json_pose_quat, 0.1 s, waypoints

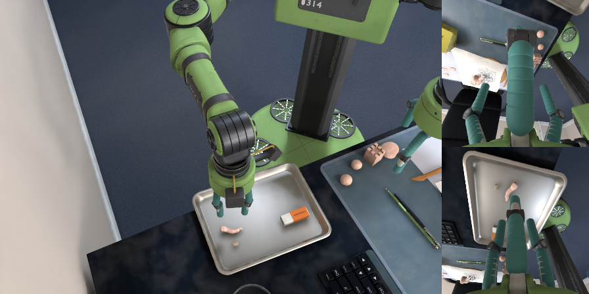R 607 -65 92, 7 2 -100, -7 -100 -2, 43. L 471 226 248, 0 0 -100, 0 -100 0, 102. Camera 940 68 841, -51 -23 -83, -37 93 -3
{"right": {"position": [0.607, -0.065, 0.092], "rotation": [0.009, -0.999, 0.034, -0.033], "gripper": 0.043}, "left": {"position": [0.471, 0.226, 0.248], "rotation": [0.000, 1.000, 0.001, 0.000], "gripper": 0.102}}

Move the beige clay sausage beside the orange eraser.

{"right": {"position": [0.622, -0.062, 0.058], "rotation": [0.011, -0.999, 0.031, -0.031], "gripper": 0.038}, "left": {"position": [0.472, 0.226, 0.248]}}
